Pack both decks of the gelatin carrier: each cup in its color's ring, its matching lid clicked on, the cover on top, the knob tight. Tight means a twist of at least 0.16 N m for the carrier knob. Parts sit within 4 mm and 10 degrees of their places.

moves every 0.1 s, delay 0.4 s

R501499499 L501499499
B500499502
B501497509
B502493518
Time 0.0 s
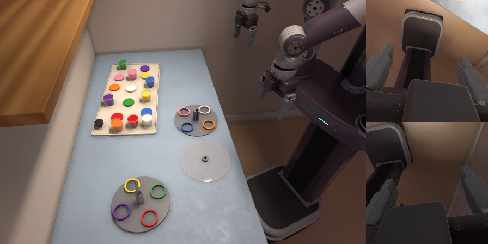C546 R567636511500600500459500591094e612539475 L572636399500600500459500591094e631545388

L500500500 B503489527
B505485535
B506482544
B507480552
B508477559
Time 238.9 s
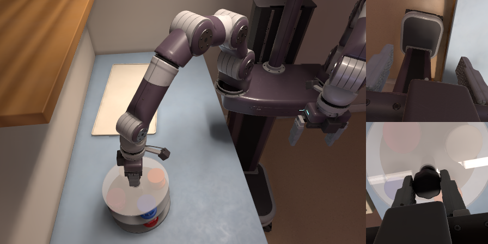C546 R460669352488599498488500599038e505568392 L591636361500600500400500501094e625546412

R501500502500520500500
R501501502500520500500
R501501502500521500500
R501501502500521500500
R501501502500520500500
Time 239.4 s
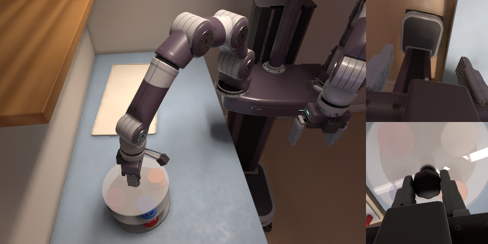C546 R460669352488599502517500599038e505569391 L591636361500600500400500501094e625546412

R501501502500520500500
R501501502500520500500
R501501502500521500500
R501500502500519500500
R501498502500512500500
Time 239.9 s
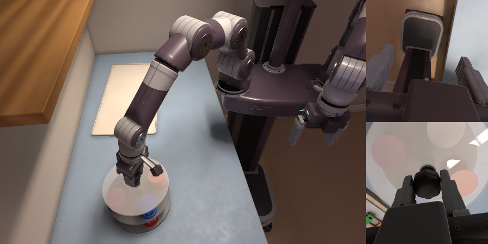C546 R460669352489599506548500588038e504571390 L590636361500600500400500501094e625546412

R501495502500505500500
hold
hold
hold
R501497502
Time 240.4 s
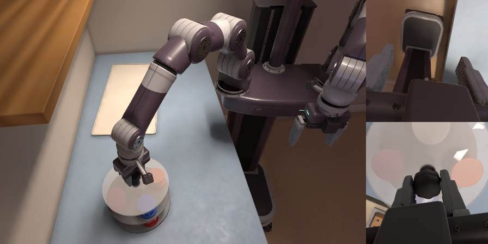C546 R460669353491599508569500573038e504571389 L590636361500600500400500501094e625546412

R501499502500500500520
hold
hold
hold
R501500500499500499500
R502500501496500495500
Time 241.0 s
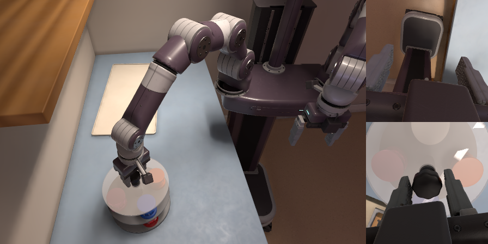C546 R460669353491599508569500572058e504571389 L591636362500600500400500501094e625546412

R502499501492500491500
R501498501493500493500
hold
hold
hold
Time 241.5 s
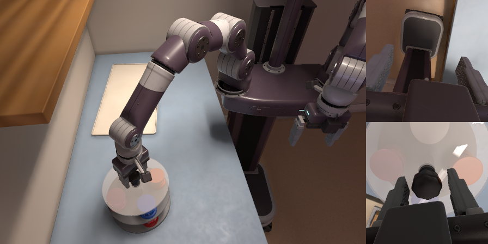C546 R461670353498600503569500573058e502571391 L590636361500600500400500501094e625546412

hold
R501499501500478500500
R501499501500456500500
R501499501500446500500
R501499501500445500500
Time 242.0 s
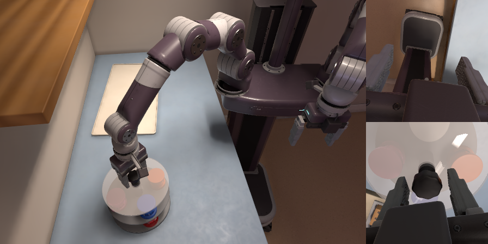C546 R461669353500600500567500575058e501571392 L591636361500600500400500501094e625546412

R501498501500445500500
R501498501500445500500
R501498501500445500500
R501499501500445500500
R501499501500445500500
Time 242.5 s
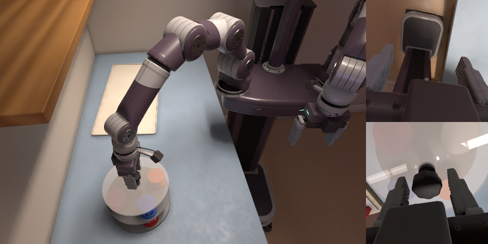C546 R460669353500600500485500599058e501571392 L590636361500600500400500501094e625546412

R501499501500445500500
R501498501500445500500
R501498501500445500500
R501499501500445500500
R501499501500445500500
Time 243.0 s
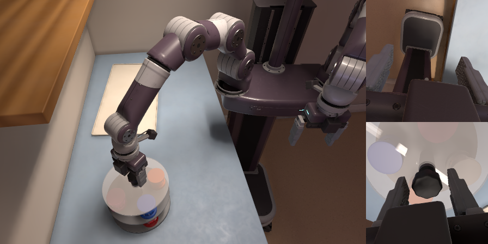C546 R460669353500600500408500540058e501571392 L590636361500600500400500501094e625546412

R501498501499446500500
R501498501499446500500
R501499501500445501500
R501499501500445501500
R501499501500445500500
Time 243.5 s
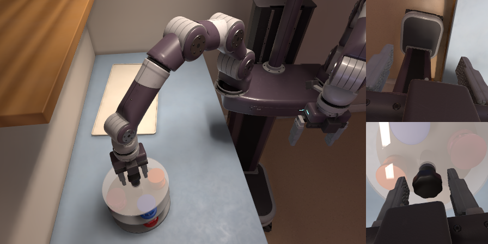C546 R460669352501600500417500444058e501571392 L590636361500600500400500501094e625546412

R501499501500445500500
R501499501500445500500
R501498501500449500500
R501498501500468500500
R501498501499488500500
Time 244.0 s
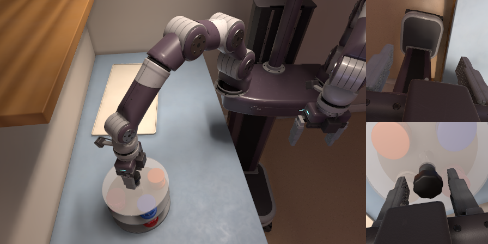C546 R461669353500600500503500400058e501571391 L590636361500600500400500501094e625546412

R501499501
R501499502500500500464
hold
hold
hold
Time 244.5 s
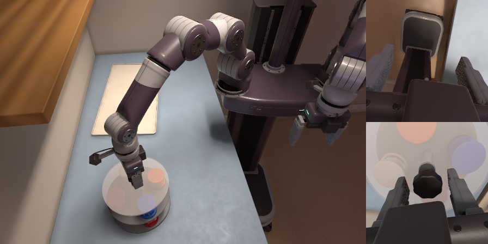C546 R461669353500600500550500414058e501571392 L590636361500600500400500501094e625546412

R500499501500504500500
R501499501500523500500
R501499501500544501500
R500499501500555501500
R500499502500557500500
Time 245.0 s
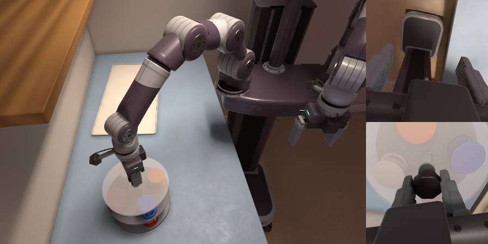C546 R461669352501600500545500411038e501571392 L591636361500600500400500501094e625546412

R500499502500557500500
R500499502500557500500
R500499502500556500500
R501498502500556500500
R500498502500557500500
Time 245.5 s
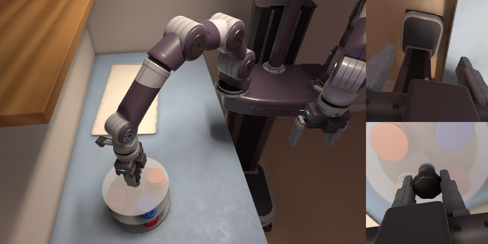C546 R461669352500600500459500409038e501571392 L591636361500600500400500501094e625546412

R500498503500557500500
R501498503500557500500
R501498502501556500500
R501498502501556500500
R501498503500556500500
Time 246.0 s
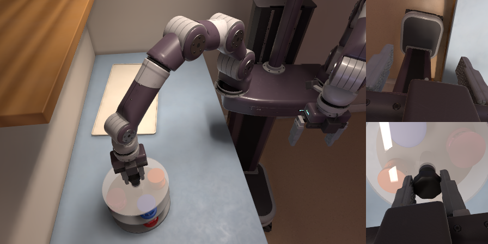C546 R460669352500600499401500489038e501571392 L590636361500600500400500501094e625546412

R501498503500557500500
R502499503500557500500
R502499502500556500500
R502499502500556500500
R502499502500557500500
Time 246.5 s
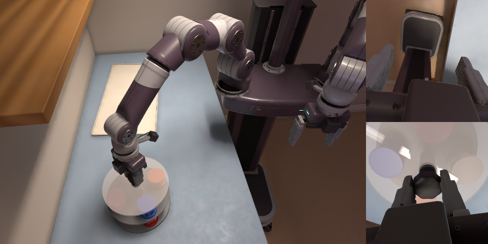C546 R460669352500600500448500585038e501571391 L590636361500600500400500501094e625546412

R502498502500557500500
R502499502500556500500
R502499501500556500500
R502499501500557500500
R501499501499557500500
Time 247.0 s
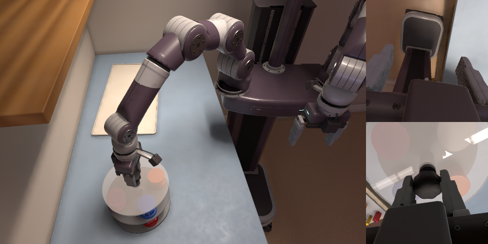C546 R460670353499600500547500588038e501571391 L590636361500600500400500501094e625546412

R501499501499556500500
R501499501500556500500
R501499501500557500500
R501499501500553500500
R500499501500533500500
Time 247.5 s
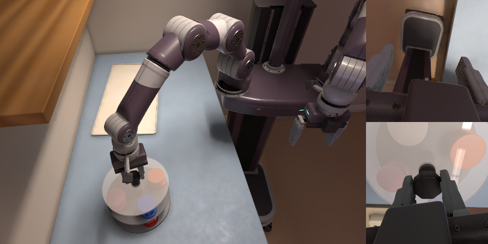C546 R460670353500600500599500516038e501571391 L591636361500600500400500501094e625546412

R500499501500513500500
hold
hold
R500499501500499501520
hold
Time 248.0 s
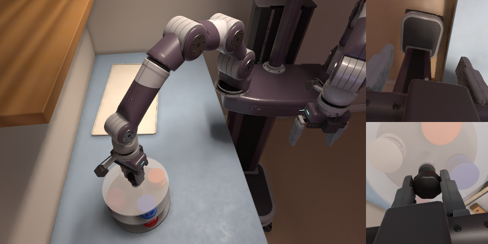C546 R461670353500600500585500447038e501571391 L591636361500600500400500501094e625546412

hold
R501499501500500500500
R502498501500496500500
R502498501500477500500e501503502
R501498501500456500500
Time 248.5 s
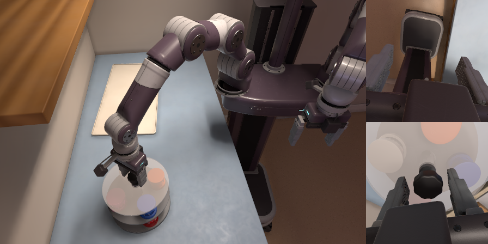C546 R460670353500600500585500447058e501571391 L590636361500600500400500501094e625546412

R501499501500446500500
R501499501500444500500
R501499501500443500500
R501498500500443500500
R501499500500444499500
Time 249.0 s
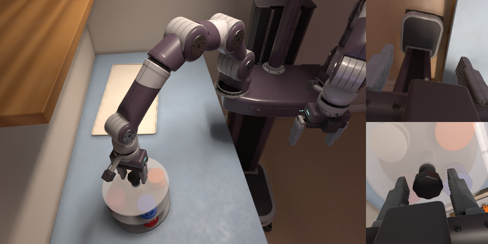C546 R460669353500600500600500497058e501572392 L590636361500600500400500501094e625546412

R501499501500444499500
R501499501500444500500
R501499501500443500500
R501499501500443500500
R501498501500444500500
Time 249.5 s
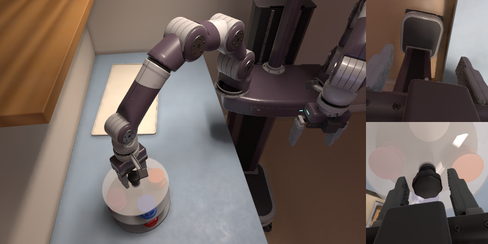C546 R460670352500600500545500589058e501572391 L590636361500600500400500501094e625546412

R501498501500444500500
R501499501500444500500
R501499501500444500500
R502499501500443500500
R502498501500443500500
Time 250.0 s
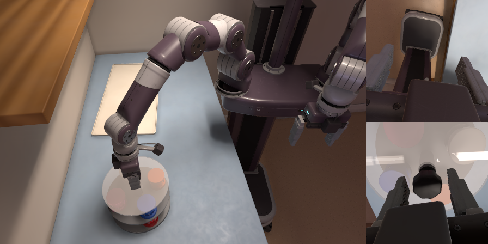C546 R460670352500600500455500589058e501571391 L590636361500600500400500501094e625546412

R502498501500443500500
R501499501500444500500
R501499501500444500500
R501499502500444500500
R501498502500443500500
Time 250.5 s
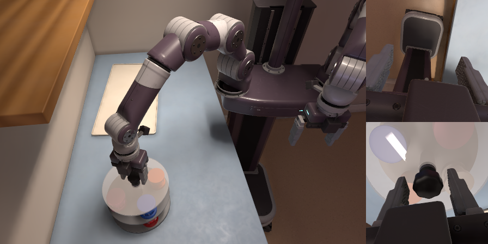C546 R461670352500600500400500496058e501571392 L590636361500600500400500501094e625546412

R501499501500444500500
R501499501500444500500
R501499501499443500500
R501498501499443500500
R500499501500444501500
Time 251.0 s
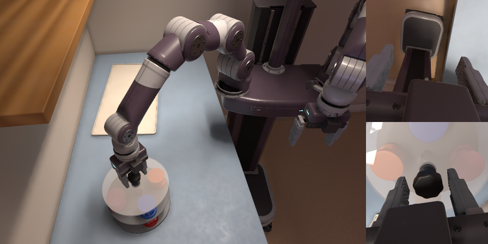C546 R461670353500600500443501418058e501571391 L590636361500600500400500501094e625546412

R500499501500448501500
R501499501500466500500
hold
hold
R501498501499500500464
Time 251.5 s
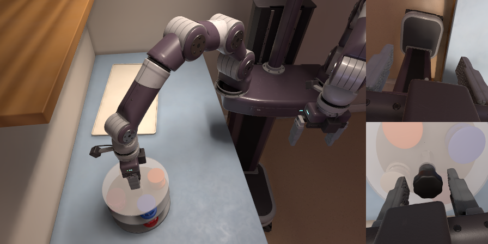C546 R460670353500600500540500408058e501571391 L590636361500600500400500501094e625546412

hold
hold
R501499502500501500500
R501499502500504500500
R501499502500523500500
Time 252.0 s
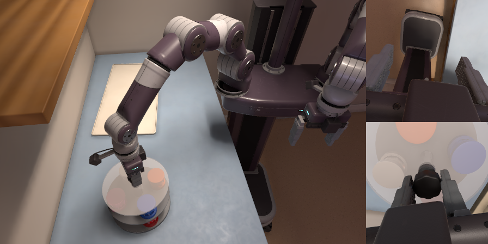C546 R461670352500600500550500414038e501571392 L590636361500600500400500501094e625546412

R501499501500544500500
R501499501500555500500
R501499501500557500500
R501499502500556500500
R501499502500556500500
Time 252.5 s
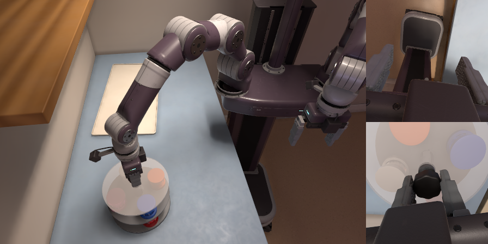C546 R461670352500600500510500400038e501571392 L590636361500600500400500501094e625546412

R501498502500557500500
R501498502500557500500
R501499502500557500500
R501499502500557500500
R501499502500556500500
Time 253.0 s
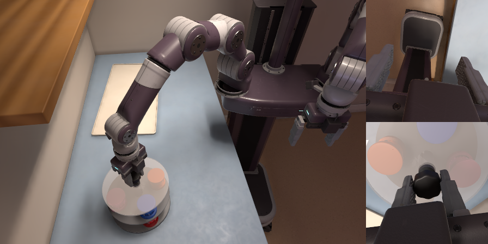C546 R460670352500600500419500441038e501571392 L590636361500600500400500501094e625546412

R501499502500556500500
R501499502500557500500
R501499502500557500500
R501499502500556500500
R501499502500557500500
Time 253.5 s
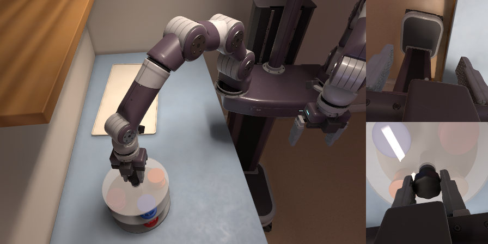C546 R460670352500600500408500539038e501571391 L590636361500600500400500501094e625546412

R501499502500557500500
R501498502500556500500
R501498502500556500500
R501499502500557500500
R501499502500557500500
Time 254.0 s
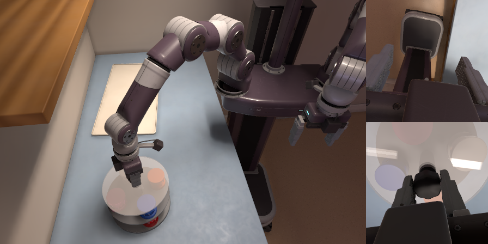C546 R460670352500600500487500599038e501571391 L590636361500600500400500501094e625546412

R501499501500556500500
R501499501500557500500
R501499501500557500500
R501499501500556500500
R501499501500556500500
